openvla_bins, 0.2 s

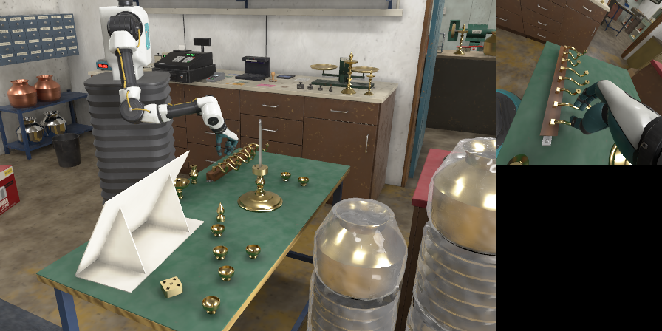R -106 -57 1817, -16 87 47, 73 -22 65, 20, tips 16 29 124, 21 64 125, 4 64 125, -9 38 59, -21 38 54. Base. Camera 740, -1 -93 -37

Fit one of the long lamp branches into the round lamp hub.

124 128 151 124 97 112 54 128 128 128 128 128 128 128 128 128 128 128 128 128 128 128 128 128 128
